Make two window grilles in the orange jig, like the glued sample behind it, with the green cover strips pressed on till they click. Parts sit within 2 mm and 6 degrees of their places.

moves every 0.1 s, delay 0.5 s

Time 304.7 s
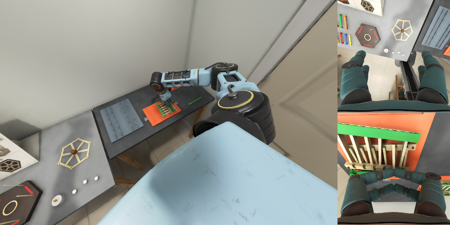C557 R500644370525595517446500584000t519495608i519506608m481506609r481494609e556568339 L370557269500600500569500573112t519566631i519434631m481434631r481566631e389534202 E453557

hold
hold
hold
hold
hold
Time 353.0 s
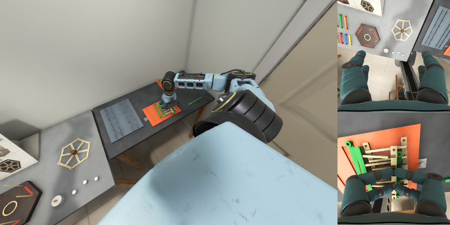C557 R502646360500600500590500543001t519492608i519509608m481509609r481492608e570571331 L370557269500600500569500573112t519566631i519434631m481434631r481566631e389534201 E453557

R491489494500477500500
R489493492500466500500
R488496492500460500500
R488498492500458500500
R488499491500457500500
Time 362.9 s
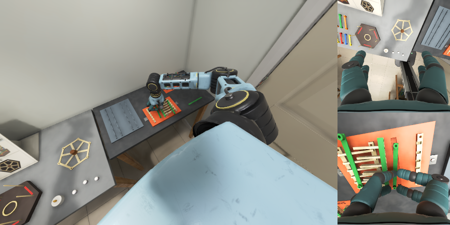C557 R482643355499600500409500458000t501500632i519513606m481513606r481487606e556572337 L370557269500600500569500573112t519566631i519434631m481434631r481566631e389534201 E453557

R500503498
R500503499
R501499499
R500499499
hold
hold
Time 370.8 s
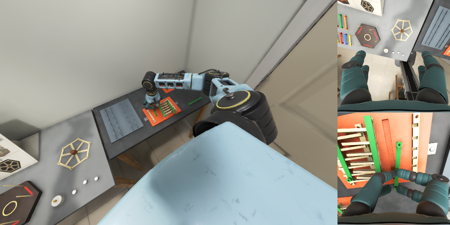C557 R477645360500600500409500458000t501500633i519513606m481513606r481487606e549575337 L370557269500600500569500573112t519566631i519434631m481434631r481566631e389534201 E453557

hold
hold
hold
R499499499
R498499499
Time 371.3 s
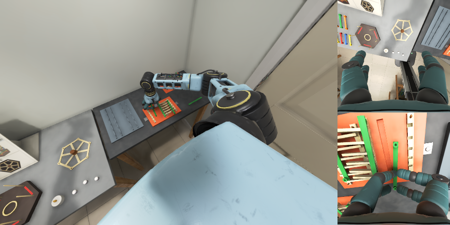C557 R475645359500600500409500458000t501500633i519513606m481513606r481487606e548576337 L370557269500600500569500573112t519566631i519434631m481434631r481566631e389534201 E453557

R497499498
R497499498
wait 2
R501497499
R502494499
R501490497
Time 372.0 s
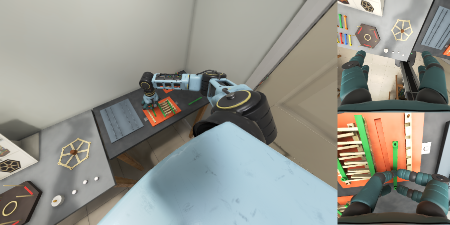C557 R474645359500600500409500458000t501500633i519513606m481513606r481487606e547576337 L370557269500600500569500573112t519566631i519434631m481434631r481566631e389534201 E453557

R500487495
R499485494
R499484494
R500488495
hold
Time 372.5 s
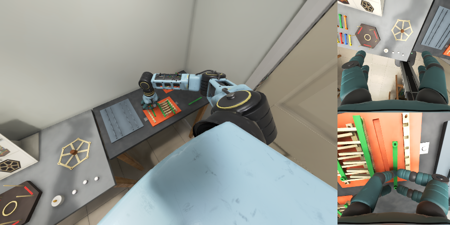C557 R473644358500600500409500458000t501500633i519513606m481513606r481487606e547576337 L370557269500600500569500573112t519566631i519434631m481434631r481566631e389534201 E453557

hold
hold
hold
Rt501497501i500502503m500502503r500498503
Rt505480505i500512515m500512515r500488515
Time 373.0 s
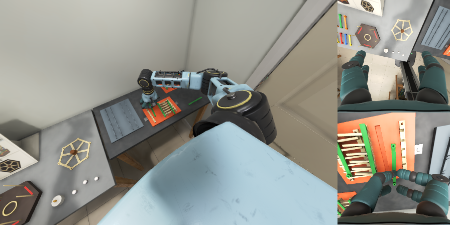C557 R473639357499600500409500458000t501500633i519513606m481513606r481487606e547574338 L370557269500600500569500573112t519566631i519434631m481434631r481566631e389534201 E453557

Rt510459505i500532525m500532525r500468525
Rt513447500i500543522m500543522r500456522
Rt511455495i500538513m500538513r500461513
Rt507471493r500476503
Rt505486495i500515499m500515499r500486499
hold
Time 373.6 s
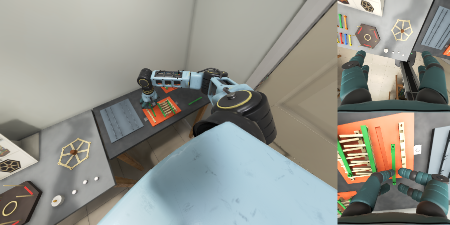C557 R473638356500600500409500458013t504489636i519519614m481519614r481482614e548574338 L370557269500600500569500573112t519566631i519434631m481434631r481566631e389534201 E453557

hold
Rt500511500i500489500m500489500r500511500
R500500500500499500500t500512500i500488500m500488500r500511500
Rt500511500i500489500m500489500r500510500
Rt500510499i500490499m500490499r500509499
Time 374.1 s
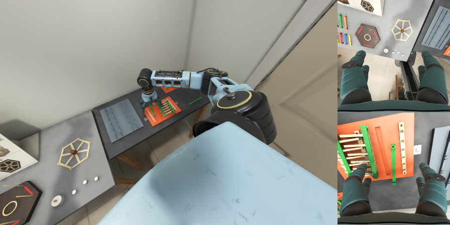C557 R473638356500600500409500458112t518435632i519563632m481563632r481437632e548574338 L370557269500600500569500573112t519566631i519434631m481434631r481566631e389534201 E453557

R500500500t500511498i500489499m500490499r500510499
Rt500511493i500489495m500490496r500510498
R500501500t500515485i500488487m500488488r500511490
R500503499t500516483i500483482m500483482r500514484
R500508499t500513486m500485484r500515483
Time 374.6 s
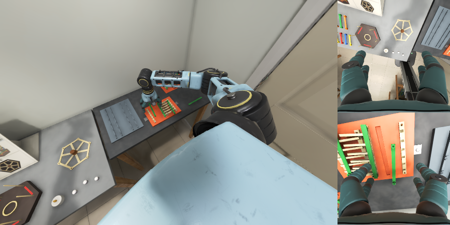C557 R473638357500600500410500457091t519447631i519554632m481554632r481446632e547574338 L370557269500600500569500573112t519566631i519434631m481434631r481566631e389534201 E453557

R501513499t500509491i500489489m500489488r500512487
R501517499t500508496i500491493m500492493r500509491
R501519499t500510498i500492496m500492496r500509495
R500520499t500512499i500491498m500491498r500509497
R500519499t500505500i500489499m500491499r500509499
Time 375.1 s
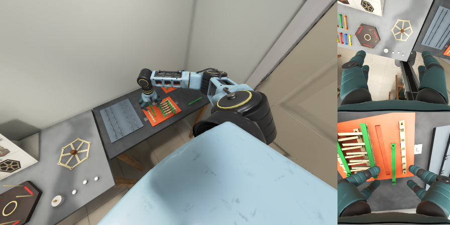C557 R473639357500600500410500457048t519470615i519533618m481534619r481464621e547575338 L370557269500600500569500573112t519566631i519434631m481434631r481566631e389534201 E453557

R500515499t500505500i500494499m500494499r500511499
R500511499t500503500i500495500m500495500r500506500
Ri500496500m500495500r500505500
R501503499t500502499i500495498m500496498r500503498
Rt500501500i500498500m500497500r500502500
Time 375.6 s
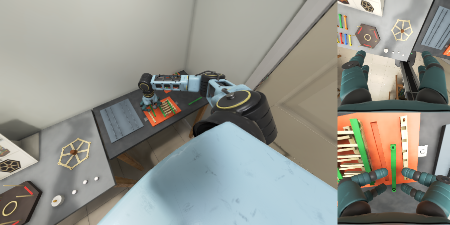C557 R473646357500600500410500457019t519485609i519520610m481520610r481479610e546577337 L370557269500600500569500573112t519566631i519434631m481434631r481566631e389534201 E453557

hold
hold
hold
R501501500
R501502500
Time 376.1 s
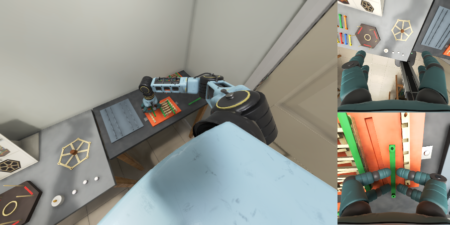C557 R472650357500600500410500457007t519488609i519512608m481513609r481488609e545578336 L370557269500600500569500573112t519566631i519434631m481434631r481566631e389534201 E453557

R501503500
hold
R501502500
hold
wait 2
Rt500505500i500495500m500495500r500505500
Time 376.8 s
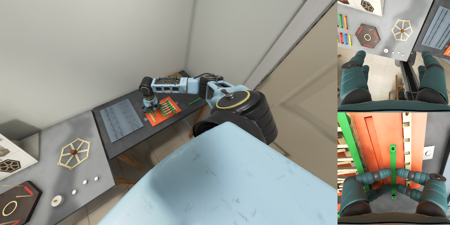C557 R473651357500600500410500457007t519489609i519512609m481512609r481488609e545579336 L370557269500600500569500573112t519566631i519434631m481434631r481566631e389534201 E453557

R500500499
Rt500505500i500495500m500495500r500505500
Rt500501500i500499500m500499500r500501500
Rt500502498i500497497m500497497r500503497
Rt500503497i500495496m500495496r500505496
hold
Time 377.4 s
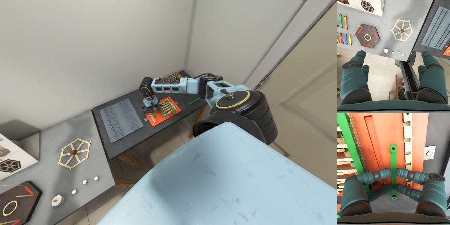C557 R473651357500600500410500457003t519491609i519510609m481510609r481490609e545579336 L370557269500600500569500573112t519566631i519434631m481434631r481566631e389534201 E453557

hold
hold
R501498499
R501497499
R501495499
R500493499
R500492499
R500493499
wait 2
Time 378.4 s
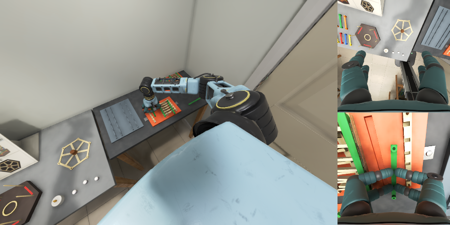C557 R473651357500600500410500457000t519492609i519509609m481508609r481492609e545579336 L370557269500600500569500573112t519566631i519434631m481434631r481566631e389534201 E453557

hold
hold
R500493499
R498487497500501500500
R492483493500509500500
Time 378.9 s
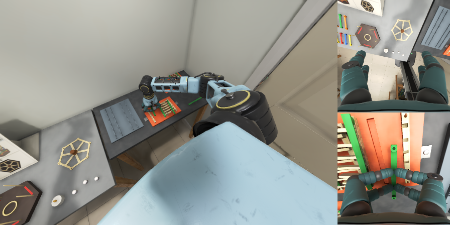C557 R473649357500600500410500457000t519492609i519509609m481508609r481492609e545578336 L370557269500600500569500573112t519566631i519434631m481434631r481566631e389534201 E453557

R484483488500518500500
R476488482500526500500
R471493479500531500500e474507497
R468497476500533500500
R467498476500534500500
R467499476500534501500
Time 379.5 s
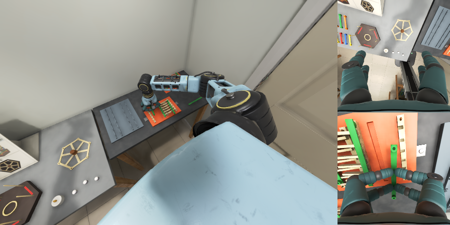C557 R471645356500600500408500461000t519492609i519509609m481508609r481492609e545577336 L370557269500600500569500573112t519566631i519434631m481434631r481566631e389534201 E453557

R467499476500535501500
R467500475500535501500
R467499476500535500500
R468499476500534500500
R468499477500534500500
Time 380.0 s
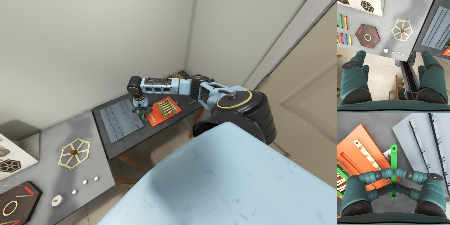C557 R460643348500600500400500502000t519492609i519509609m481508609r481492609e537580335 L370558269500600500569500573112t519566631i519434631m481434631r481566631e389534201 E453557

R468499477501534500500
R468499477501534501500
R469501478501532501500
R472504480500529501500
R479508485500521501500
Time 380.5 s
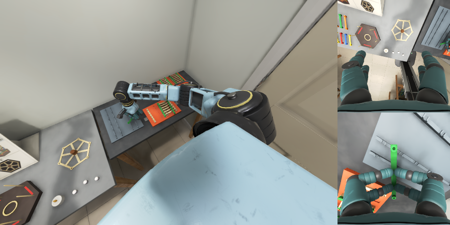C557 R447643339500600500412500547000t519492609i519509609m481508609r481492609e524585331 L370558269500600500569500573112t519566631i519434631m481434631r481566631e389534201 E453557

R487512490
R495512495
R499510497
hold
hold
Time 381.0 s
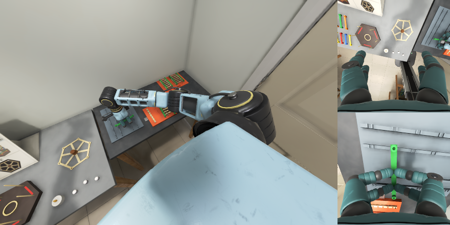C557 R435644331500600500440500580000t519492609i519509609m481508609r481492609e512587324 L370558269500600500569500573112t519566631i519434631m481434631r481566631e390534201 E453557

hold
R501500500
hold
hold
hold
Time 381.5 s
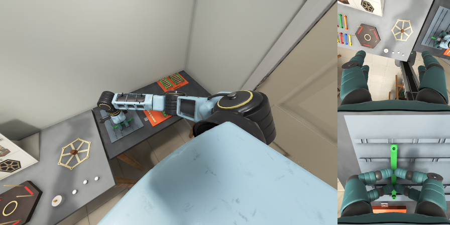C557 R433648329500600500445500584000t519492609i519509609m481508609r481492609e509588321 L370558269500600500569500573112t519566631i519434631m481434631r481566631e389534201 E453557

hold
R501501500
R502502500
R502503500
hold
hold
R501501500
R501500500
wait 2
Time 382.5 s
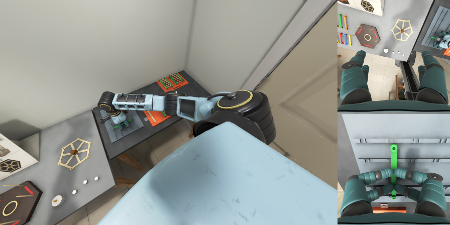C557 R433648329499600500445499584000t519492609i519509609m481508609r481492609e509588320 L370558269500600500569500573112t519566631i519434631m481434631r481566631e390534201 E453557

R501500500500500500500t500501499i500498499m500497498r500502499
Rt500500501i500500501m500501500r500500499
Rt500498500i500502500m500502500r500498500
Rt500495500i500505500m500505500r500495500
Rt500488500i500512500m500510500r500489501
Rt500488500i500511500m500511500r500489500
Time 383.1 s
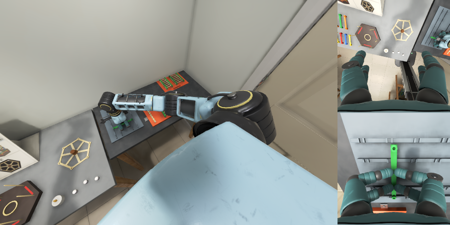C557 R433649330500600500445499584000t519492609i519509609m481508609r481492609e509588320 L370558269500600500569500573112t519566631i519434631m481434631r481566631e389534201 E453557

Rt500492500
hold
Rr500498500
hold
R501499500503500502500
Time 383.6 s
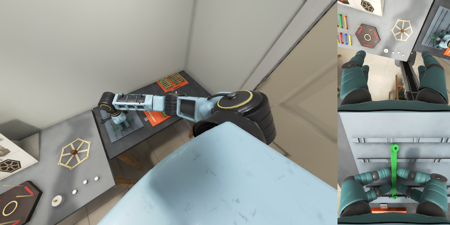C557 R433649329500600500445500584015t519484609i519516610m481515609r481485609e509588320 L370558269500600500569500573112t519566631i519434631m481434631r481566631e390534201 E453557

R500499500507501505500
R500499501512501507500
R499500502515501509500e514505504
R499501503515501509500
R499501503513500508500
R500501502509500506500
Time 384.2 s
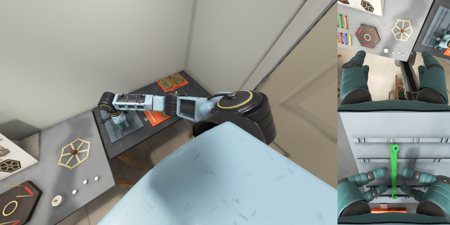C557 R433649330499600501445499584026t519479609i519521609m481521609r481479609e509588320 L370558269500600500569500573112t519566631i519434631m481434631r481566631e390534201 E453557

hold
R501500500502500502500
hold
hold
R500500501
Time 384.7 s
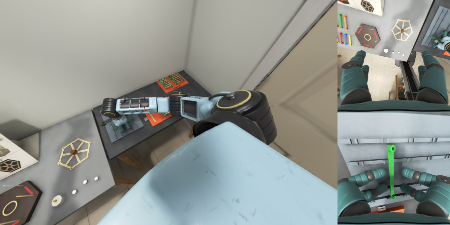C557 R432649331489598518448479583026t519479609i519521609m481521609r481479609e514590322 L370557269500600500569500573112t519566631i519434631m481434631r481566631e389534201 E453557

R499500502
R499500503
R499500504
R499499503
R499497503
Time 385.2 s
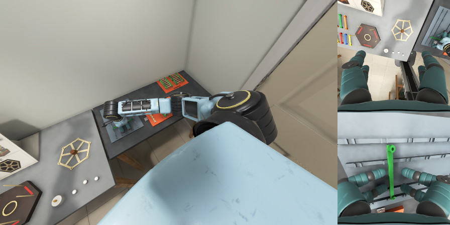C557 R432649331486596522448474581026t519479609i519521609m481521609r481479609e515591322 L370557269500600500569500573112t519566631i519434631m481434631r481566631e390534201 E453557

R499496503
R499496503
R499497503
R499497503
R499497503
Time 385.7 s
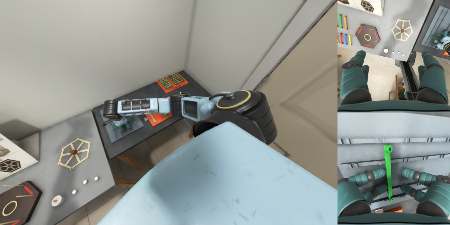C557 R431649332486597522448474581026t519479609i519521609m481521609r481479609e515591322 L370557269500600500569500573112t519566631i519434631m481434631r481566631e390534201 E453557

R498497503
R499497503
hold
R500498501
hold
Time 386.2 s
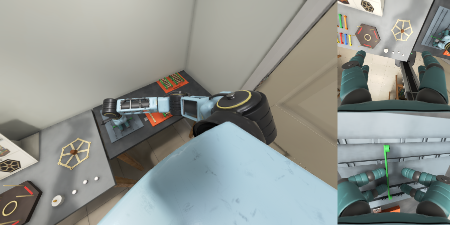C557 R430648334486597522448474581026t519479609i519521609m481521609r481479609e514590322 L370557269500600500569500573112t519566631i519434631m481434631r481566631e390534201 E453557

hold
hold
R503488501499503500500t500505500i500495500m500495500r500505500
R507479503498508499500
R516473508495517497500t500505500i500495500m500495500r500505500
R527476512492525495500t500503498i500495497m500495497r500505497
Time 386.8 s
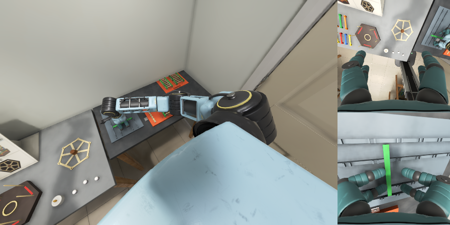C557 R429647335486597522448474581026t519479609i519521609m481521609r481479609e513589322 L370557269500600500569500573112t519566631i519434631m481434631r481566631e390534201 E453557

R536484515489531494500t500501500i500499500m500499500r500501500
R541491516487534494500i500499500m500499500
R544496517486535495500e520501508
R546498517486536496500
R547499517486536497500
R548500517485536498500
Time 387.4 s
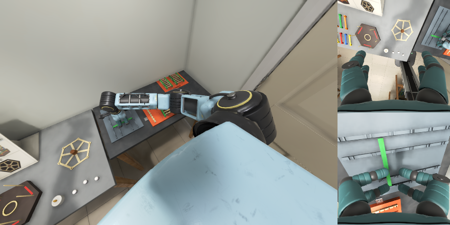C557 R433641337491598520459478589015t519484609i519516609m481516609r481485609e514588324 L370557269500600500569500573112t519566631i519434631m481434631r481566631e390534201 E453557

R547500516485535500500
R547500516486535501500
R546500516486535503500
R545500516487536504500
R546500517487536505500
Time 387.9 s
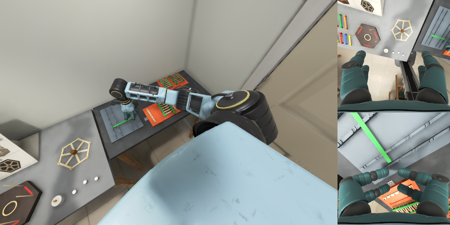C557 R449639342502600503504497600014t519484609i519515609m481515609r481485609e523589326 L370557269500600500569500573112t519566631i519434631m481434631r481566631e390534201 E453557

R547500517488535506500
R547501517489535508500
R546502515490534508500
R538507512492528507500
R528512508495520505500e528499488
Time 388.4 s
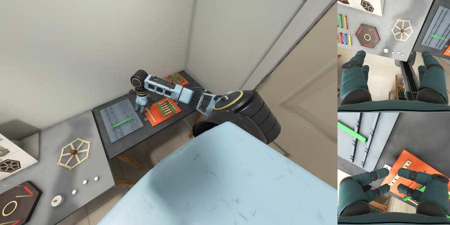C557 R467639348496599483549517586014t519484609i519515609m481515609r481485609e539592326 L370557269500600500569500573112t519566631i519434631m481434631r481566631e389534201 E453557

R517514504497511503500
R508513501
R503508500
hold
hold
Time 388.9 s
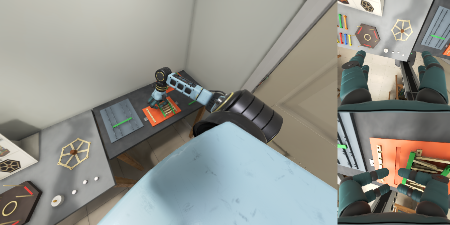C557 R484639354476594475579534551014t519484609i519515609m481515609r481485609e557593321 L370557269500600500569500573112t519566631i519434631m481434631r481566631e389534201 E453557

hold
hold
R501500499
R502501500
R502502500
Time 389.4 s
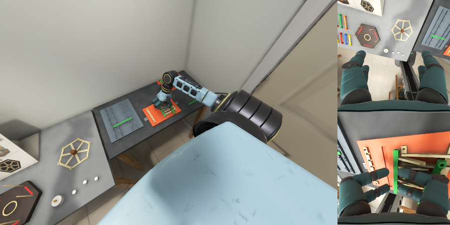C557 R487644355471592475582537542014t519484609i519515609m481515609r481485609e562593319 L370557269500600500569500573112t519566631i519434631m481434631r481566631e389534201 E453557

R501502500
R501502499
R500502499
hold
hold
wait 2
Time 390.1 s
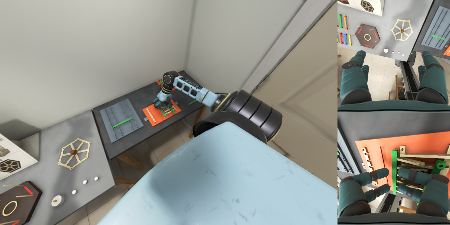C557 R488645355471592475582537543014t519484609i519515609m481515609r481485609e562593319 L370557269500600500569500573112t519566631i519434631m481434631r481566631e389534201 E453557

hold
R500500499
R499500499
R499500498
R498499498
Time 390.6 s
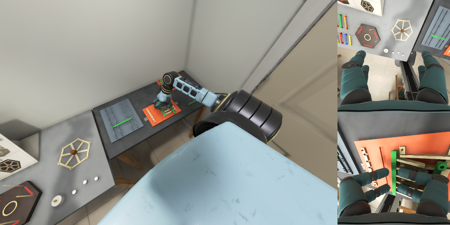C557 R488645355471592475582537543014t519484609i519515609m481515609r481485609e561593319 L370557269500600500569500573112t519566631i519434631m481434631r481566631e389534201 E453557

R498499497
R498499498i500501501
Ri500501500
hold
R500500499
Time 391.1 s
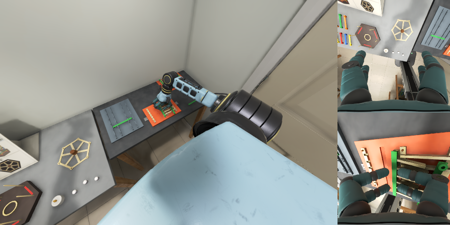C557 R487646355471592475582537543014t519484609i519515609m481515609r481485609e561593319 L370557269500600500569500573112t519566631i519434631m481434631r481566631e389534201 E453557

hold
hold
hold
R501500499i500500501
hold
hold
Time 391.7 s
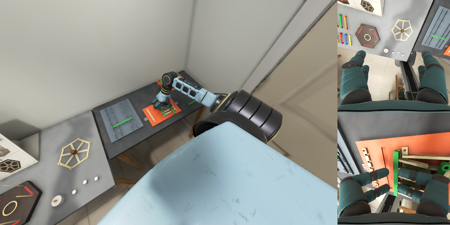C557 R487645355471592475582537543014t519484609i519515609m481515609r481485609e561593319 L370557269500600500569500573112t519566631i519434631m481434631r481566631e389534201 E453557

R500500499
R499500498
hold
R498500498
hold
Ri500501501
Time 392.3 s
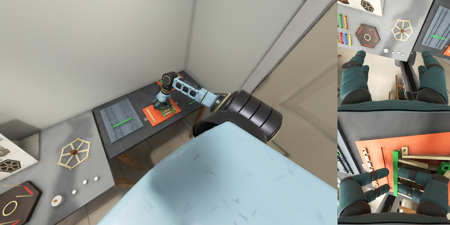C557 R487646355471592475582537543014t519484609i519515609m481515609r481485609e561593319 L370557269500600500569500573112t519566631i519434631m481434631r481566631e389534201 E453557

Ri500502502
hold
hold
R500498499
R501497499
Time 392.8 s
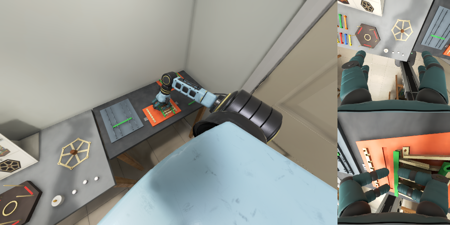C557 R486646355471593475582537543014t519484609i519514609m481515609r481485609e560593319 L370557269500600500569500573112t519566631i519434631m481434631r481566631e389534201 E453557

R501495499501500499500i500502502
R502494498503500496500i500502501
R502496497507500492500i500500499
R503498496511500488500i500499499
R503501496514500484500
R504502496515500483500
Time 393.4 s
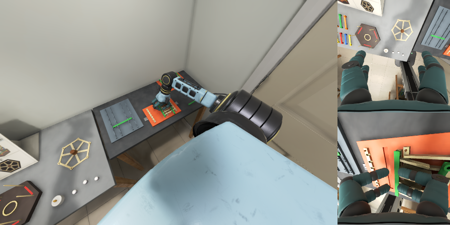C557 R486645354471593475582537543015t519484609i519515610m481515609r481485609e560593319 L370557269500600500569500573112t519566631i519434631m481434631r481566631e389534201 E453557

R504502496514500483500
R504502497513500485500
R503501498509500490500
R502500498
hold
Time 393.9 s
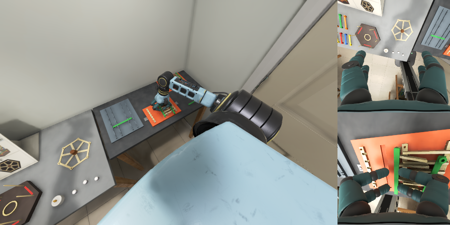C557 R487645354484598486586521546015t519484609i519515610m481515609r481485609e561592320 L370557269500600500569500573112t519566631i519434631m481434631r481566631e389534201 E453557

hold
hold
R500502500500501500500i500499499
R500504500t500502499i500496498m500497499r500503499
R501506500t500501500i500499500m500499500r500501500
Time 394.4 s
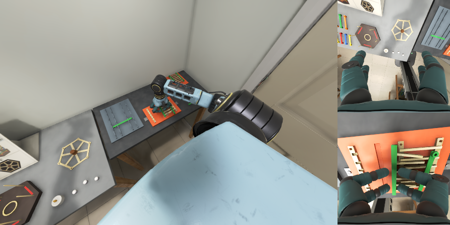C557 R489645353500600500588500548015t519484609i519515610m481515609r481485609e558592321 L370557269500600500569500573112t519566631i519434631m481434631r481566631e389534201 E453557

R501505499t500502499i500497499m500497499r500503499
Rt500501500i500500501m500500501r500500501
hold
hold
hold
R501500500t500505500i500495500m500495500r500505500
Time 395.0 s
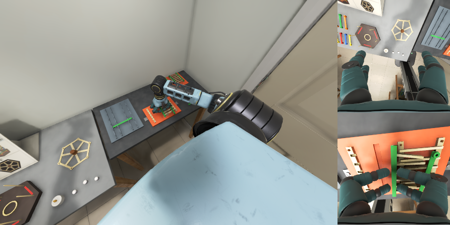C557 R489647354500600500588500547011t519486609i519513609m481513609r481486609e558593321 L370557269500600500569500573112t519566631i519434631m481434631r481566631e389534201 E453557

hold
Rt500505500i500495500m500495500r500505500
Rt500505500i500495500m500495500r500505500
Rt500505500i500500499m500499500r500500499
Rt500501498i500498498m500498498r500502498
Rt500502496i500495496m500496496r500504496
R502501500500499500500t500502496i500494496m500495496r500505497
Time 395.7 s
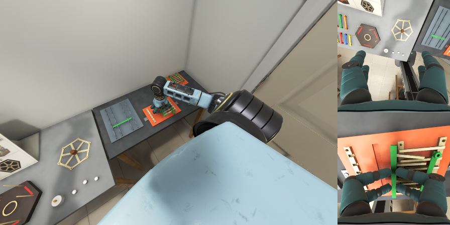C557 R489648354500600500588500547004t519490609i519510609m481510609r481489609e558593321 L370557269500600500569500573112t519566631i519434631m481434631r481566631e389534201 E453557

R502500499500498500500t500504497i500494496m500494496
Ri500494497r500506497
R502500499
hold
hold
